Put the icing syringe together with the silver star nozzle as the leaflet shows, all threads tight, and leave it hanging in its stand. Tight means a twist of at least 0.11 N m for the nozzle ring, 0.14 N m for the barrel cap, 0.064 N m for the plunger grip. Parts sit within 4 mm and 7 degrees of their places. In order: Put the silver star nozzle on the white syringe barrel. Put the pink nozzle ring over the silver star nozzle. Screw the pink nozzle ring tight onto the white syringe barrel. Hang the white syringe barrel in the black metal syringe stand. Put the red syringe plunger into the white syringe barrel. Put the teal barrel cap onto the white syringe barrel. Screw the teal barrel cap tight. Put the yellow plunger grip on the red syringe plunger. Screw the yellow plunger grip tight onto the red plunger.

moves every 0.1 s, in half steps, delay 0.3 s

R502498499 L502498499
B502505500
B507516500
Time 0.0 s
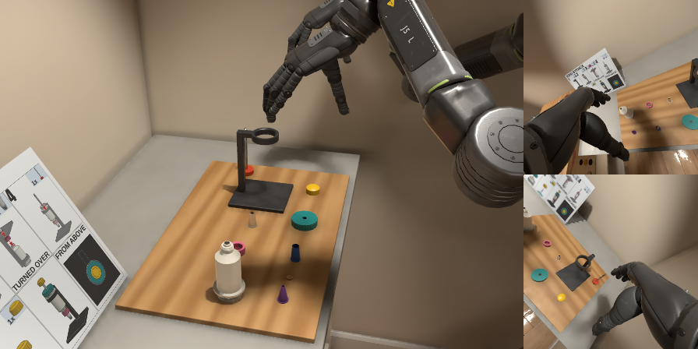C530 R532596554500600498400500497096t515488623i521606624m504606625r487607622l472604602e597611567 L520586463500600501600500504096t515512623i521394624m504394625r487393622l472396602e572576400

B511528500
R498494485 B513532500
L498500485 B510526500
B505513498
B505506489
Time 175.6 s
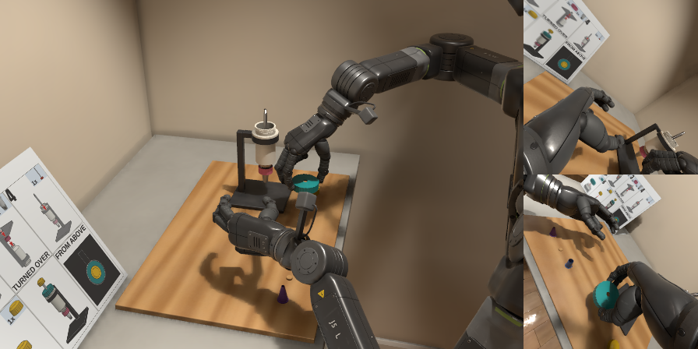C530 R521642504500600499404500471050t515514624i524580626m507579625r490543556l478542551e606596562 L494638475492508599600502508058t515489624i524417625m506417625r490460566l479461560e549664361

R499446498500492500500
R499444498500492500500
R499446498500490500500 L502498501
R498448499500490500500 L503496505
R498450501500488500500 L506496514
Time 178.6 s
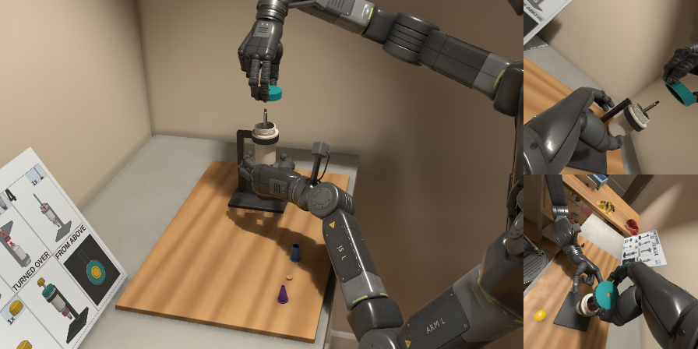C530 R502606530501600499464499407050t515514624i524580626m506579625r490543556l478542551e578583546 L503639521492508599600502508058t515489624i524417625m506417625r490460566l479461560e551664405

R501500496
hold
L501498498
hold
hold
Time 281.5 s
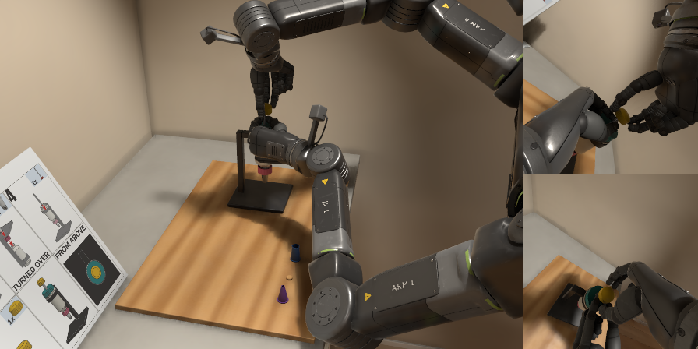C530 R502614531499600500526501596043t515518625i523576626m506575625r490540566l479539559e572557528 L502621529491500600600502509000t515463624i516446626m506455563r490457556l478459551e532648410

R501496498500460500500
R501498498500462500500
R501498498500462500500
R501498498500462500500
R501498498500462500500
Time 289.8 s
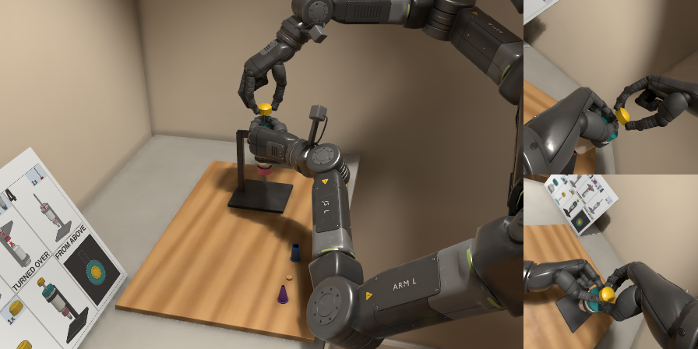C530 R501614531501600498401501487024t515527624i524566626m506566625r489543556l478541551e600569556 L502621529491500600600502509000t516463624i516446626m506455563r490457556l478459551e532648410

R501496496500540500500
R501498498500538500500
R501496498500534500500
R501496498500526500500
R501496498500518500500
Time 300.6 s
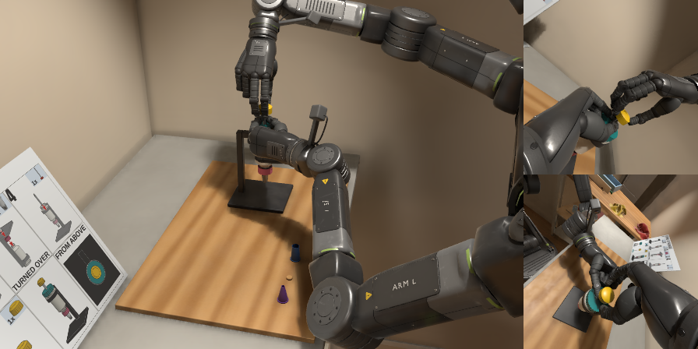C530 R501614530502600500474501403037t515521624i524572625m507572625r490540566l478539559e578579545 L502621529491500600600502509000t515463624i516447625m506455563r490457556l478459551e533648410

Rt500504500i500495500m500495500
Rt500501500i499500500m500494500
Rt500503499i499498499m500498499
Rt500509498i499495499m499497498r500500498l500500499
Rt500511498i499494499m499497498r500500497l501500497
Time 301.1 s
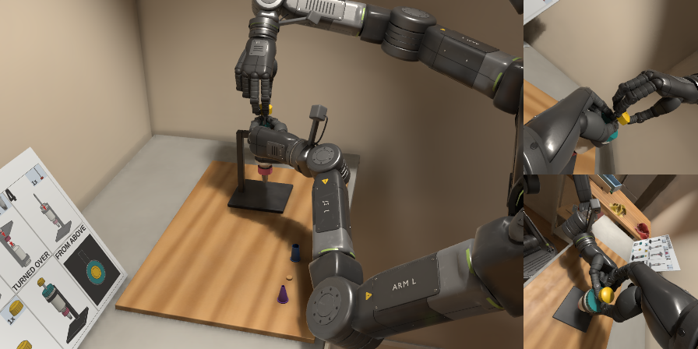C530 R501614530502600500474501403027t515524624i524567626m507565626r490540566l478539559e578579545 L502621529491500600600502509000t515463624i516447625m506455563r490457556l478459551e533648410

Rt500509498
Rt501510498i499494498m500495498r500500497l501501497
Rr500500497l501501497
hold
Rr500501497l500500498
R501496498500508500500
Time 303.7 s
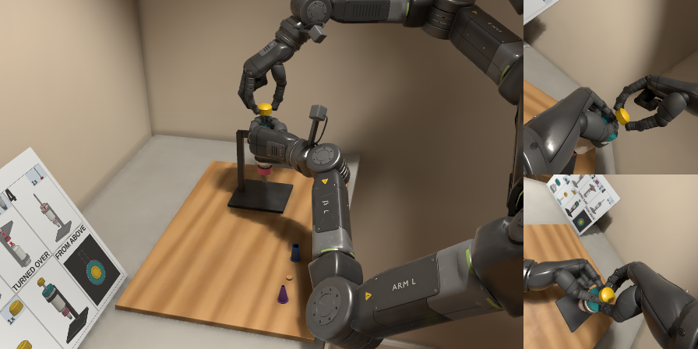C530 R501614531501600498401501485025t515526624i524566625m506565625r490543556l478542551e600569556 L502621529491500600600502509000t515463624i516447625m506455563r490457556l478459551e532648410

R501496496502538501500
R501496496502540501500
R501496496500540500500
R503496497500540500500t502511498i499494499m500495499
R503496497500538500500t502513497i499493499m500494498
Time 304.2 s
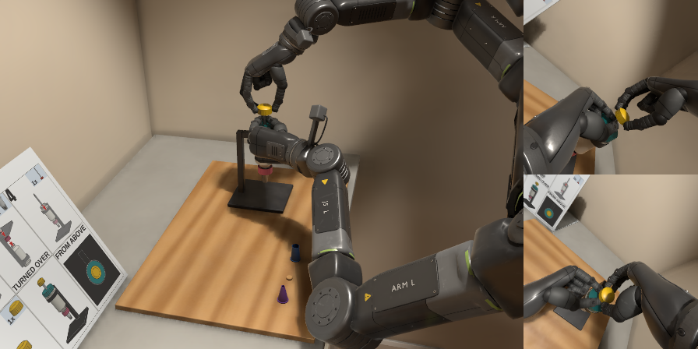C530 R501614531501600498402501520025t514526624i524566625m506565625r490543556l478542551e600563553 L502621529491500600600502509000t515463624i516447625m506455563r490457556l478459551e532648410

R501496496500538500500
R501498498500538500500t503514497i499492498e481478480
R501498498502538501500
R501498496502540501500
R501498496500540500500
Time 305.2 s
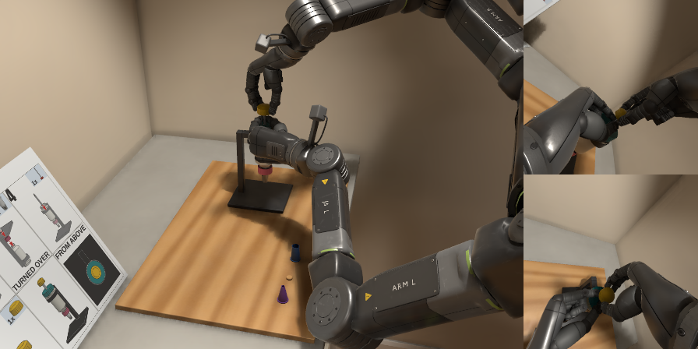C530 R501614531499600498438501579024t515526624i524565626m506565625r490543556l478542551e590555544 L502621529491500600600502509000t515463624i516447625m506455563r490457556l478459551e532648410

R501496496500540500500
R501498496501538498500
R503498497502538499500
R503498497502538501500
R501498496500540500500
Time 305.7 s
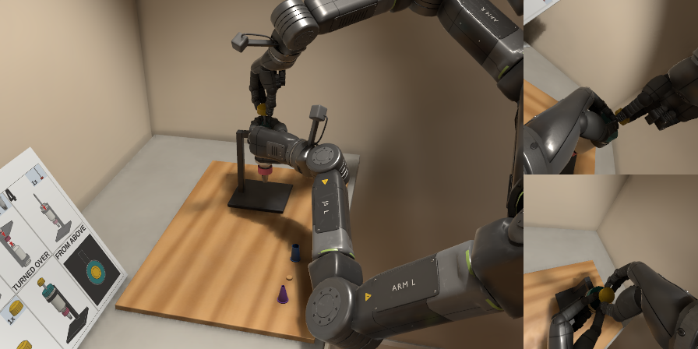C530 R502614531498600498469501595024t515526624i524565626m506565625r490543556l478542551e583553537 L502621529491500600600502509000t515463624i516447625m506455563r490457556l478459551e532648410

R501498496500538500500
R501498496500538500500
R503498497500538500500e473504473
R501498496501538498500
R501496496501538498500
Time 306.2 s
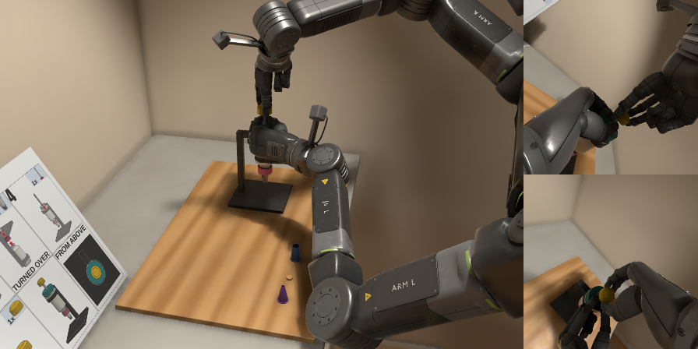C530 R502614531498600499504501600024t515526624i524566626m506565625r490543556l478542551e576554531 L502621529491500600600502509000t515463624i516447625m506455563r490457556l478459551e532648410

R501498496500532500500
R501498496500522500500
R502498499500510500500
R502498499500504500500
hold
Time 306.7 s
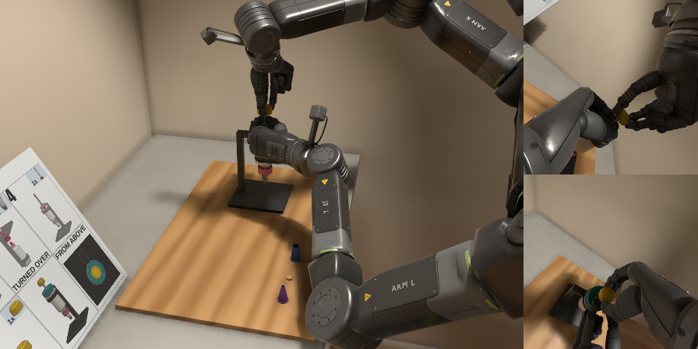C530 R502614531498600500533501595024t515526624i524566626m506565625r490543556l478542551e571556526 L502621529491500600600502509000t515463624i516447625m506455563r490457556l478459551e532648410

hold
Rt501510497i499494498m500496498
Rt500503499i500498499m500498499
Rt500499500i500501500m500501500
R501496496t500499500i500501500m500501500
Rt500498500i500502500m500502500
Rt500498500i500502500m500503500
Rt500495500i500506500m500507500r500499501l500499501
Rt500494500i500508500m500509500r500498504l500499504
Ri500506500m500506500r500499504l500499503
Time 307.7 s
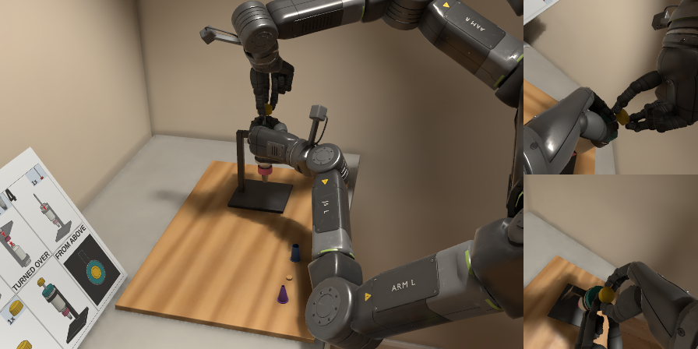C530 R502614531498600500534501594029t515524624i524568625m506567625r490543556l478542551e570556525 L502621529491500600600502509000t515463624i516447625m506455563r490457556l478459551e532648410

Rm500503500r500499507l501499505
Rl501499504
Rr500499505l501499504
hold
hold
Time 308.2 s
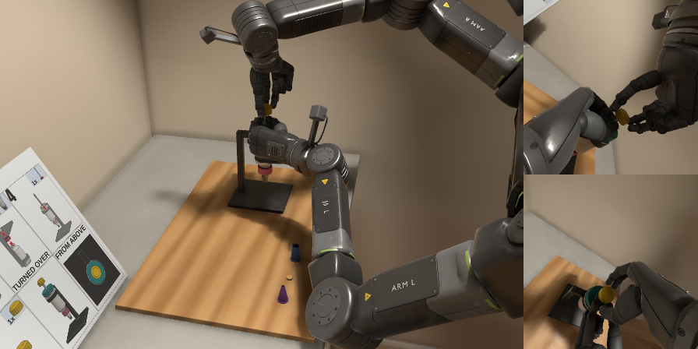C530 R502614531498600500534501594043t515518624i524576625m506576625r490541562l478540556e570556525 L502621529491500600600502509000t515463624i516447625m506455563r490457556l478459551e532648410

R501498498500492500500l500500501
R501498498500484500500
R501498498500474500500
R501498498500466500500e521486515
R502496499500462500500
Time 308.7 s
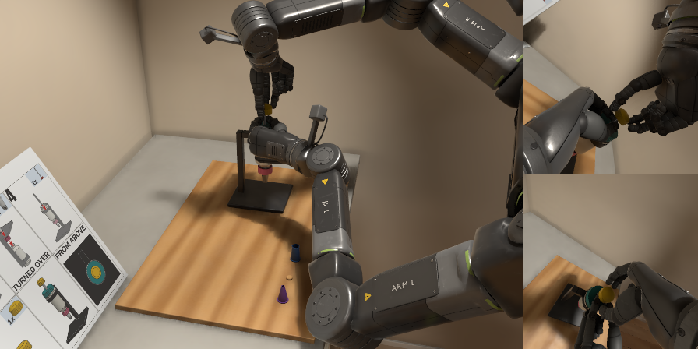C530 R502614531498600499531501595043t515517624i524576625m506576625r490540566l479539559e571556526 L502621529491500600600502509000t515463624i516447625m506455563r490457556l478459551e532648410

R502496499502460501500
R501498498500460500500
R501498498500462500500
R501496498500462500500
R501498498500462500500
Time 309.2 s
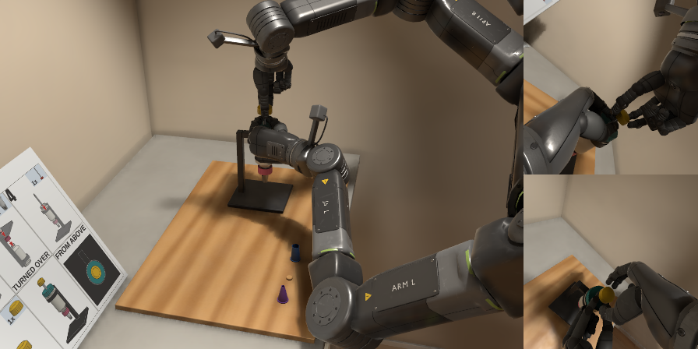C530 R502614531499600499499501600043t515517624i524576625m506576625r490540566l479539559e578553532 L502621529491500600600502509000t515463624i516447625m506455563r490457556l478459551e532648410

R499498498500462500500
R501498498500462500500e525498520
R501496498500460500500
R501496498500460500500
R501496498500462500500
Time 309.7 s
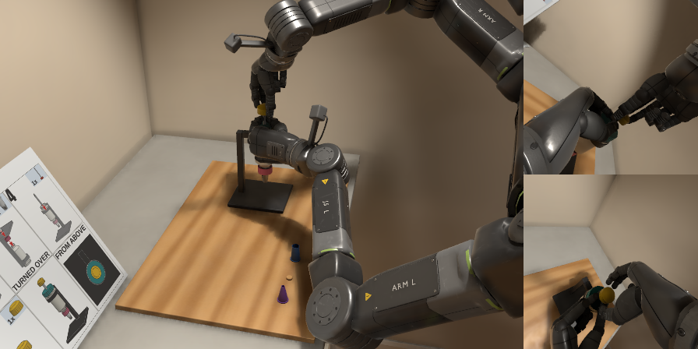C530 R501614531499600499466501594043t515517624i524576625m506576625r490540566l479539559e584553538 L502621529491500600600502509000t515463624i516447625m506455563r490457556l478459551e532648410

R501498498500462500500
R501498496500462500500
R501498496500462500500
R501496496500462500500e523508520
R501496498500462500500
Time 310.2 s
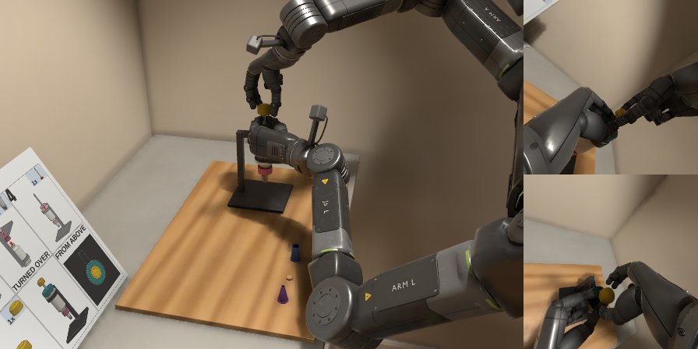C530 R501614531500600499435501576043t515517624i524576625m506576625r490540566l479539559e591555544 L502621529491500600600502509000t515463624i516447625m506455563r490457556l478459551e532648410

R501496498500462500500
R501498496500460500500
R501498496499462502500
R501498496499462502500
R501496498500462500500
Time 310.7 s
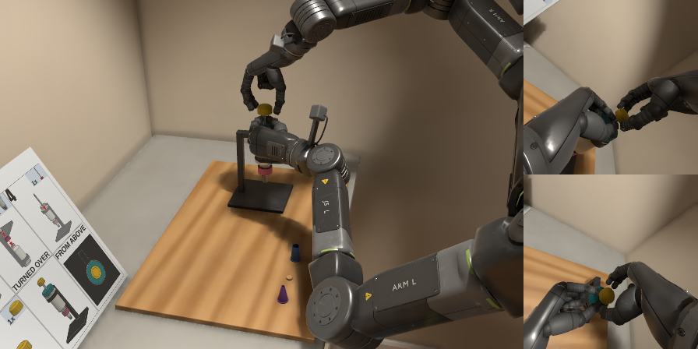C530 R501614531501600499413501549043t515517624i524576625m506576625r490540566l479539559e596559550 L502621529491500600600502509000t515463624i516447625m506455563r490457556l478459551e532648410

R500496500500462500500
R501498498500460500500e511516512
R502498499500460500500
R502498499500462500500
R501498498500462500500
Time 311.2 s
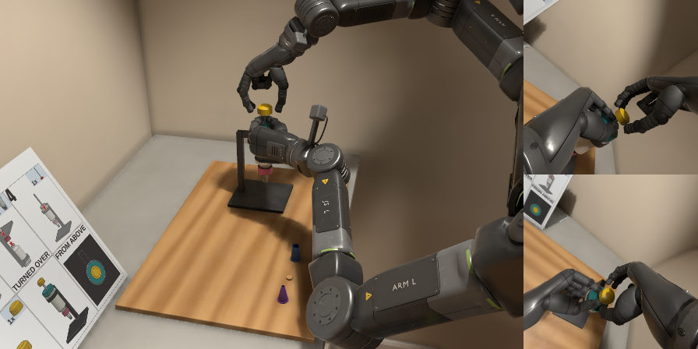C530 R501614531501600500401501516043t515517624i524576625m506576625r490540566l479539559e600564554 L502621529491500600600502509000t515463624i516447625m506455563r490457556l478459551e532648410

R501498498500462500500
R501498498500460500500
R501498496500460500500
R501498496500460500500
R501496496500462500500
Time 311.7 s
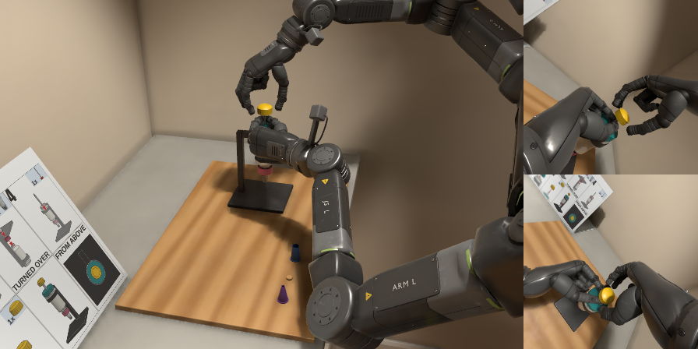C530 R501614531501600500402501482043t515517624i524576625m506576625r490540566l479539559e600569556 L502621529491500600600502509000t515463624i516447625m506455563r490457556l478459551e532648410

R501496498500462500500e480516496
R501498498498462499500
R501498498498460499500
R501498496500460500500
R501496496500462500500
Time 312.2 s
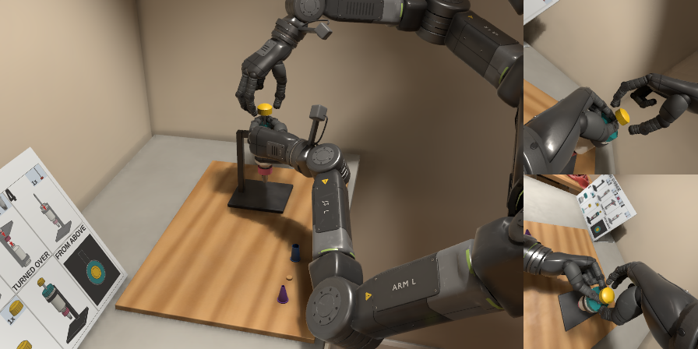C530 R501614530501600500414501449043t515517624i524576625m506576625r490540566l479539559e596574555 L502621529491500600600502509000t515463624i516447625m506455563r490457556l478459551e532648410

R501496496500462500500e471504485
R501498498500460500500
R501498498500460500500
R501498498500462500500
R501498496501462498500
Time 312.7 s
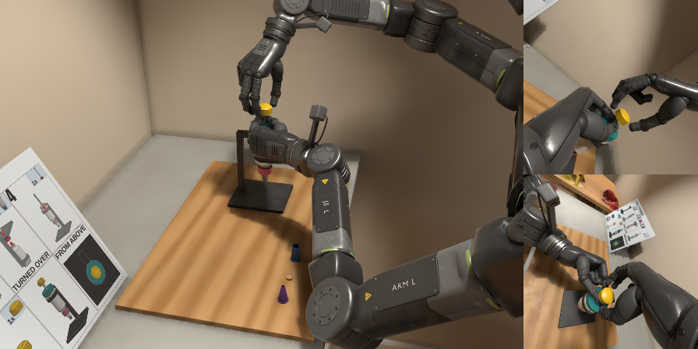C530 R501614530502600500437501422043t515517624i524576625m506576625r490540566l479539559e588577552 L502621529491500600600502509000t515463624i516447625m506455563r490457556l478459551e532648410

R501498496501464498500
R501498496500470500500
R501498498500478500500
R501498498500488500500
hold
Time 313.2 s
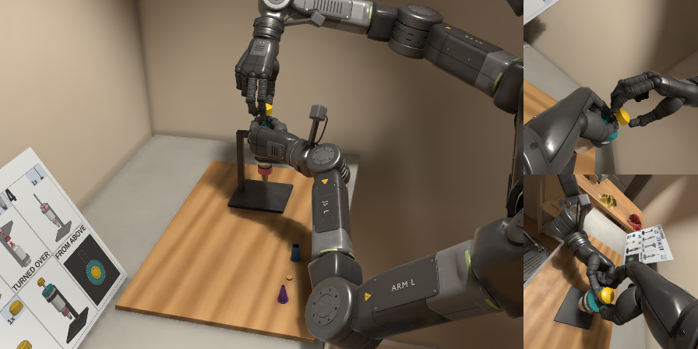C530 R501614530502600500467501406043t515517624i524576625m506576625r490540566l479539559e579579546 L502621529491500600600502509000t515463624i516447625m506455563r490457556l478459551e532648410

hold
Lt503473488i505526487
Rt500503500i500497500m500497500
Rt500505500i500495500m500495500
Ri500495500m500495500
Rt500504500i500494500m500495500
Rt500504500i500494500m500495500
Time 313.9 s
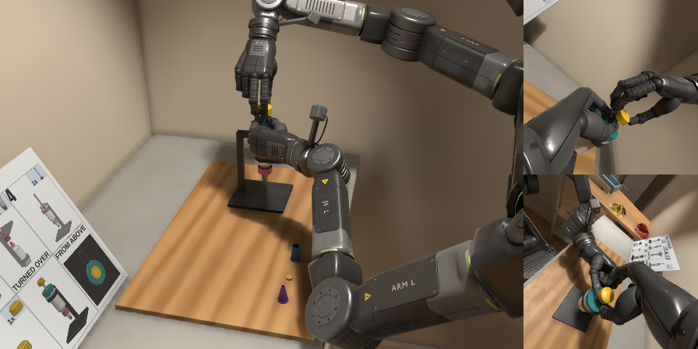C530 R501614530502600500474500404039t515520624i524573626m506573625r490540566l479539559e577579545 L502621529491500600600502509000t515463624i517446626m506455563r490457556l478459551e532648410

Rt500504500i500494500m500495500
Rt500504500i500494500m500495500
Rt500499500i499499500m500495500
Rt500502499i499497499m500499499
R502498499t501508498i499495498m500497498r500500499l500500499
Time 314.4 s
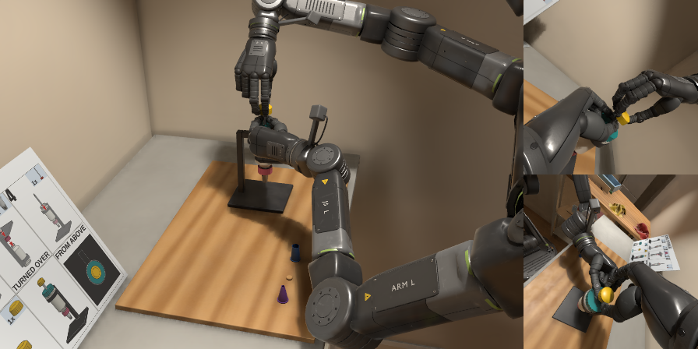C530 R501614530502600500474500404027t515524625i525566626m506566626r490540566l479539559e577579545 L502621529491500600600502509000t515463624i517447626m506455563r490457556l478459551e532648410

Rt501514497i499493498m500496498r500500497l501500497
Rm500495498
Ri499493498r500500497
Rr500500497l500500498
Ri499492498l500500498
Rt501509498i499494498r500500497l500500498
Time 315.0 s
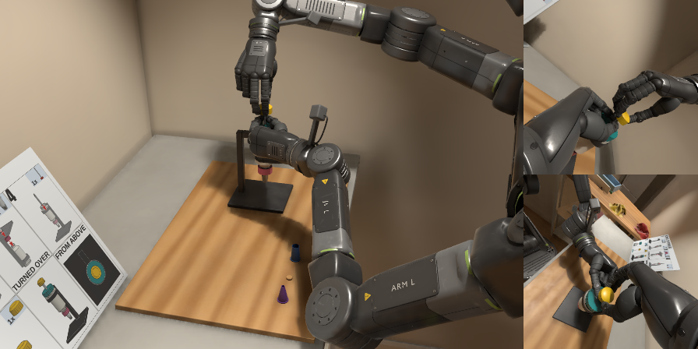C530 R501614530502600500474500404025t515526624i524566625m507565625r490540562l479539557e578579545 L502621529491500600600502509000t515463624i517447626m506455563r490457556l478459551e532648410

Rr500500497l500501498
Rl500501498
R501498496500506500500m499496499r500501498l500501498
R501498496500516500500
R502498499500526500500e528490519
R502496499500534500500t502509498i499494499r499501499l500501499
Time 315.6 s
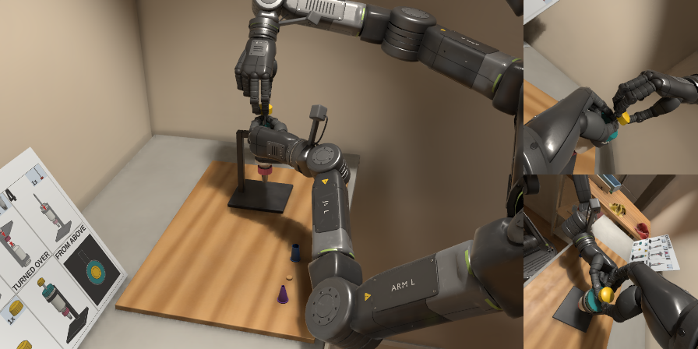C530 R501614530502600500472500404025t514526624i524566625m506565625r490540558l479540553e578579545 L502621529491500600600502509000t515463624i517447626m506455563r490457556l478459551e532648410

R502496499500540500500
R501498496500540500500t502511498i499493499l500501499
R501498496500538500500t502509498r500501499
R501498496500538500500
R503498497500538500500r500501499
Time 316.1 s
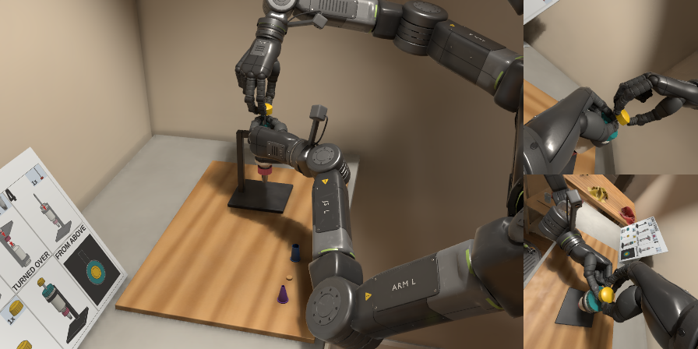C530 R501614530502600499445501416024t514526624i524566626m506564625r490541557l478541552e586577551 L502621529491500600600502509000t515463624i517446626m506455563r490457556l478459551e532648410

R502498499500538500500r500501499
R502498499502540501500
R501498496502540501500t503511498i499493498
R501498496500538500500t503512498e522480504
R501498496500538500500
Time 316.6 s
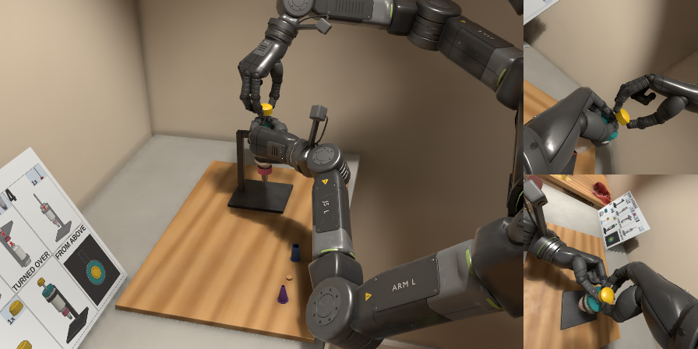C530 R501614531502600499420501440024t514526624i524566626m506564625r490543556l478542551e594575555 L502621529492500600600502508000t515463624i517447626m506455563r490457556l478459551e532648410

R501498496500538500500t503513497i499492498m500496498
R501498496500538500500t503514497m500495498
R503498497500538500500
R503498497502540501500
R501496496502540501500e507470492
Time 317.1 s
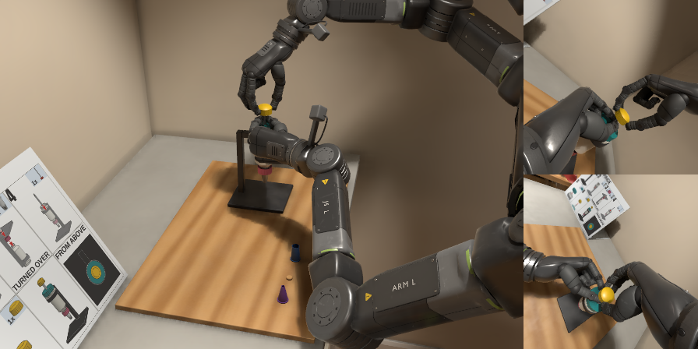C530 R501614531502600498404501471024t514526624i525565626m506564625r490543556l478542551e599571556 L502621529491500600600502509000t515463624i517446626m506455563r490457556l478459551e532648410

R501496496500538500500
R501496496500538500500
R503498497500540500500
R503498497500540500500
R501498496500538500500i498491497
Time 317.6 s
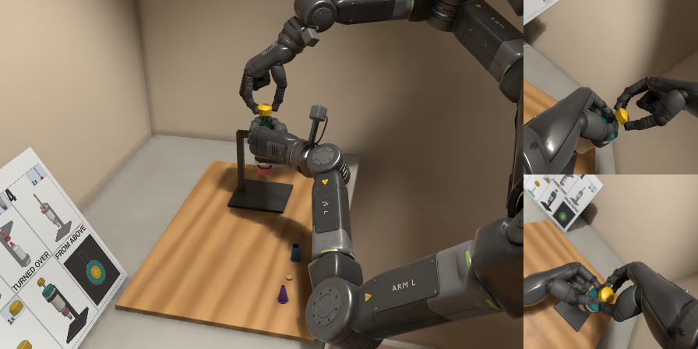C530 R501614531501600498400501506024t514526624i525566626m506564625r490543556l478542551e600564554 L502621529491500600600502509000t515463624i517446626m506455563r490457556l478459551e532648410

R501498496502538501500
R501498496502538501500
R501498496500540500500e479478479
R501498496500540500500
R501498496501540498500
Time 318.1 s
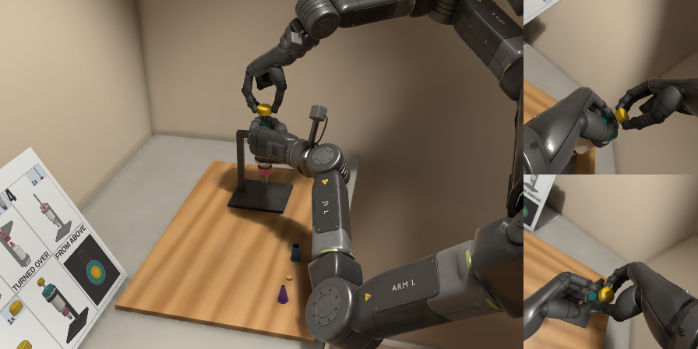C530 R501614531500600498408500540024t514526624i524566625m506564625r490543556l478542551e598560551 L502621529491500600600502509000t515463624i517446626m506455563r490457556l478459551e532648410

R501498496501538498500
R501498496500538500500
R501498496500538500500e475482473
R501498496500540500500
R501498496501540498500
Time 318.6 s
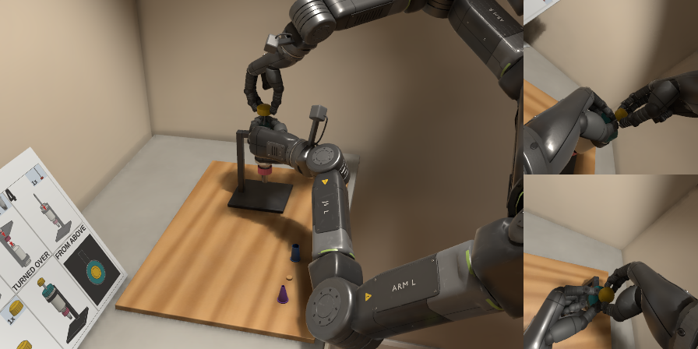C530 R501614531499600498428501569024t514526624i524566625m506564625r490543556l478542551e593555546 L502621529491500600600502509000t515463624i517446626m506455563r490457556l478459551e532648410

R501498496501538498500
R501498496500538500500
R501498496500540500500
R501498496501540498500
R501498496502538499500e470494468
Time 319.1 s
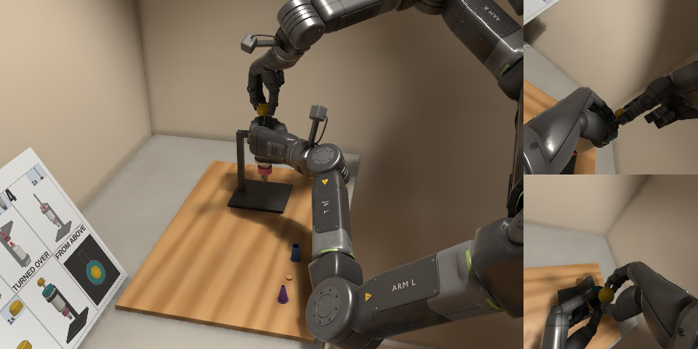C530 R502614531498600498456501590024t514526624i524566625m506564625r490543556l478542551e586552539 L502621529491500600600502509000t515463624i517446626m506455563r490457556l478459551e532648410

R502498494502538501500
R501498496500538500500
R501498496500538500500
R501498496500538500500
R501498496500540500500
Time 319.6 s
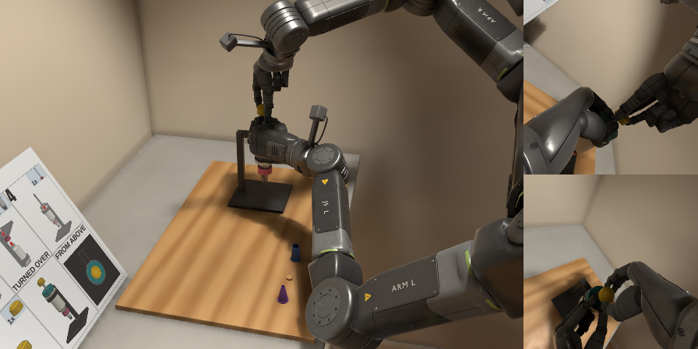C530 R502614531498600499490501599023t514527624i524566625m506564625r490543556l478542551e579552532 L502621529492500600600502508000t515462624i517446626m506455563r490457556l478459551e532648410

R501498496501540498500
R501498496501538498500 Lt503475488i505528485
R503498497500530500500e479506479
R502498499500522500500
R502498499500512500500
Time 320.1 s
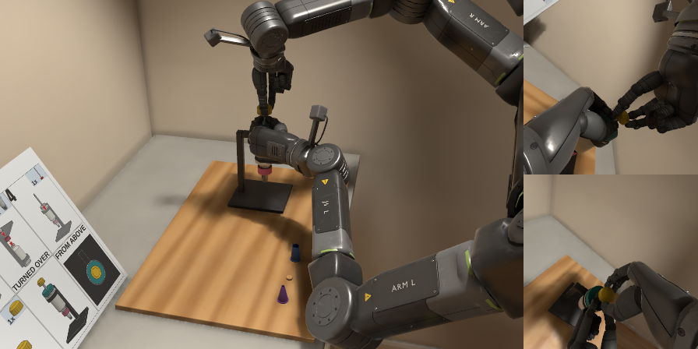C530 R502614531498600500524501597023t514527624i524566625m506564625r490543556l478542551e572554526 L502621529492500600600502508000t515462623i517446626m506455563r490457556l478459551e532648410

hold
hold
R503498497500504500500
R503498497500510500500
R501498496500516500500
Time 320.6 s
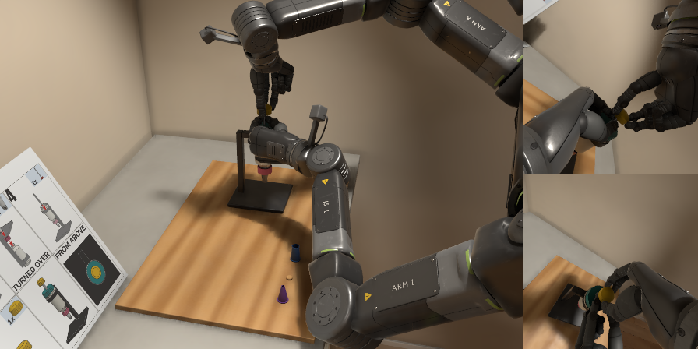C530 R502614531498600499534501594023t514527624i524566625m506564625r490543556l478542551e570555524 L502621529492500600600502508000t515461623i517445626m506455563r490457556l478459551e532648410

R501498498502520501500
R502498499502522499500 Lt503477490
R502498499500522500500
R502498499500522500500
R503498497500520500500
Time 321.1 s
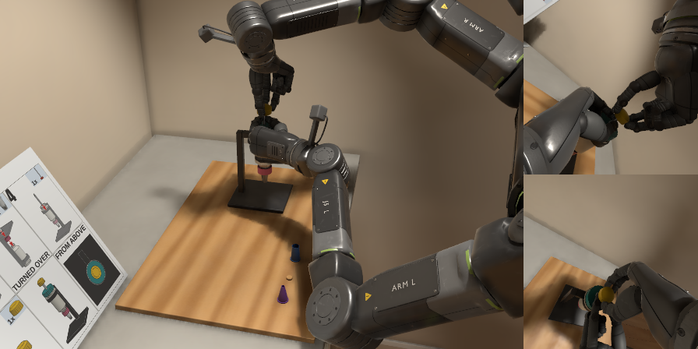C530 R502614531498600500547501588023t514527624i524566625m506564625r490543556l478542551e568557522 L502621529492500600600502508000t515461623i517445626m506455563r490457556l478459551e532648410

R503498497500518500500t505514496i498490498m501496499
R503498497500514500500
hold
Rt502513497
R501498498
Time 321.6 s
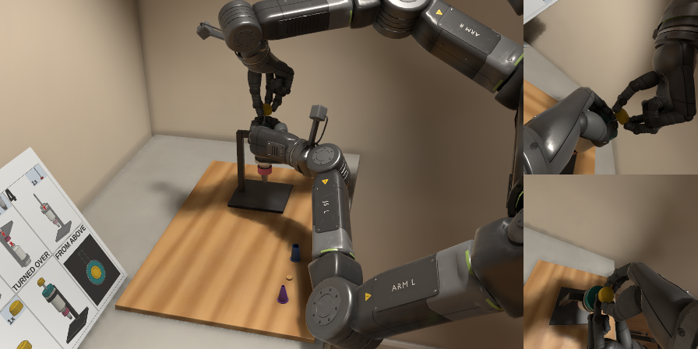C530 R503614531498600500561501579023t516527624i525566626m506564625r490543556l478542551e565559520 L502621529492500600600502508000t515462623i517446626m506455563r490457556l478459551e532648410

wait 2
Rt501510498i498492498m500497499 Lt503481492i504521490
Rt500503499i499497499m500499499 Lt501494498i501507497
Rt500499500i500501500m500501500 Lt500501500i501500500
Rt500499500i500501500m500502500 Lt500501500i501499500
Rt500498500i500502500m500502500 Lt500502500i500499500
Rt500498500i500502500m500503500 Lt500502500i500498500
Rt500495500i500507500m500507500r500499501l500499501 Lt500506500i499494499m500500502r500501501l500501501
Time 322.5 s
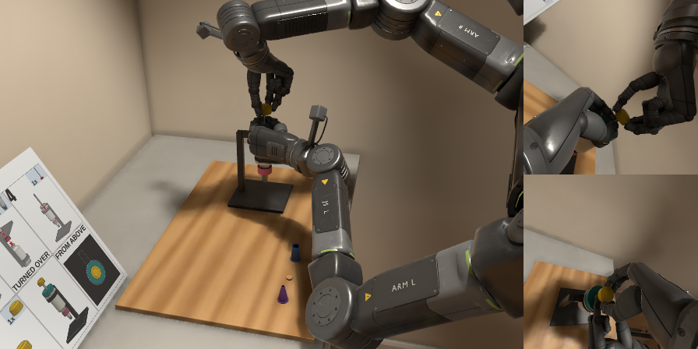C530 R502615531498600500561501579026t516525624i524568626m507565625r490543556l478542551e565559520 L502621529491500600600502509000t515463623i517445626m506455563r490457556l478459551e532648410

Rt500493500i500508499m500509500r500497503l500500503 Lt500506500i499493499m500500504r500503503l500501504
Rt500495500i499506499r500498506l500499503 Lt500504501i499495500m500501504r500502506l500501503
Ri499502500l501498506 Lt500500501i499498500m500503505l501501506
Rr500500503 Lt500499501m500502505r500500503l501501504
Ri500499500r500500502l500500503 Lm500500503r500500502l501501504
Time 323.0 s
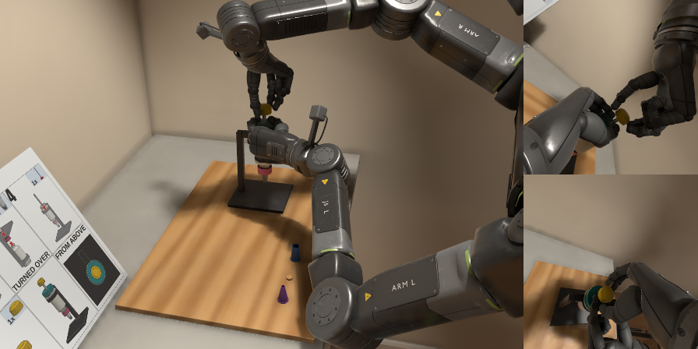C530 R502615531498600500561501579042t515519624i524576625m507574625r490540559l478541553e565559520 L502621529491500600600502509008t515470624i516438625m506455566r490460559l478460554e532648410

Rr500500502l500500502 Lm500500502r500500502
Rr500500502 Lm500500502r500500502
Rr500500502 Lm500500502r500500502
Rr500500502l501500501 Lm500500502r500500502
Rr500500502 Lm500499502
hold
R503498497500492500500
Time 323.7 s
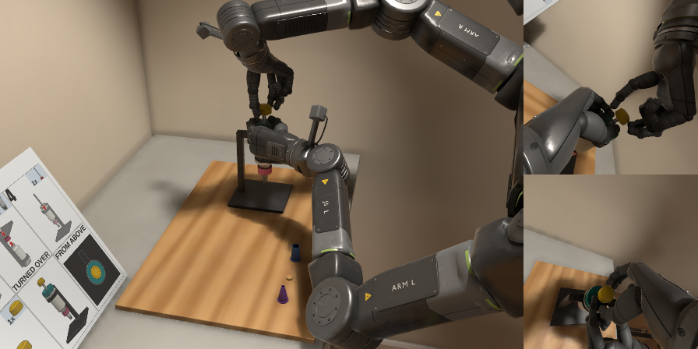C530 R502615531498600500562501579042t515518624i524575625m507575625r490540565l479539559e565559520 L502621529491500600600502509006t515469625i516437625m506458573r490460566l479461559e532648410

R501498496500482500500
R501496498500472500500e514484508
R501496498500466500500
R502496499500462500500
R502496499500460500500
R500496500500460500500
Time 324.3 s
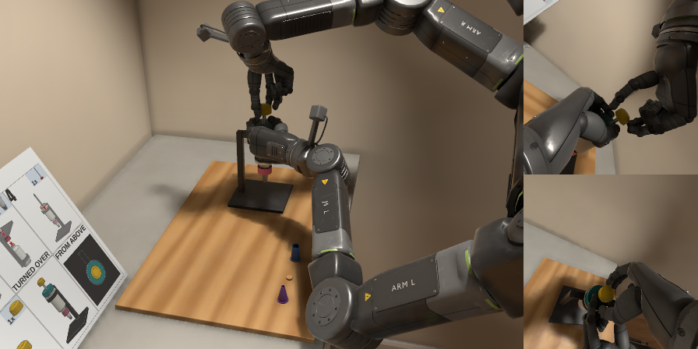C530 R502615531498600500547501588042t515518624i524575625m507575625r490540566l479539560e568556522 L502621529491500600600502509007t515469625i516437625m506457574r490460566l479461559e532648410

R501498498500460500500 L500498500
R501498498499460502500e523486520
R501498498499460502500
R501496498500460500500
R501496498500460500500
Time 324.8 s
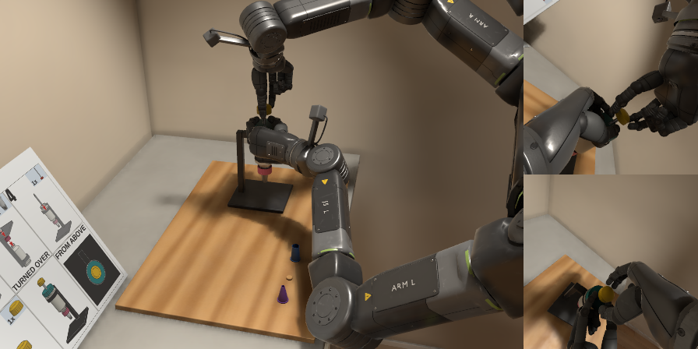C530 R502615531498600499512501599042t515518624i524575625m507575625r490540566l479539560e575553528 L502621529491500600600502509007t515469625i516437625m506457574r490460566l479461559e532648411

R501496498500460500500
R501496498502462501500
R501496498502468501500 Lm500499501
R501496498499478502500
R501496496499488502500
